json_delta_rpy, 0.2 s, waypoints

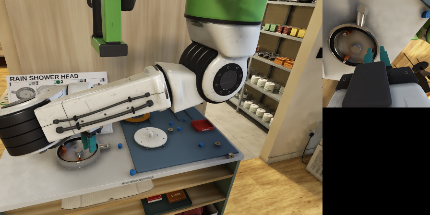R 682 225 928, -5 -2 -100, -87 -49 5, 23. Base. Camera -5 287 1463, 78 -41 -47, -43 -90 7

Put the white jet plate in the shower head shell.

{"arm": {"position": {"x": 8.5, "y": -44.1, "z": 22.0}, "rotation": {"roll": 0.1, "pitch": -0.5, "yaw": 0.0}, "grip": 0.36}}
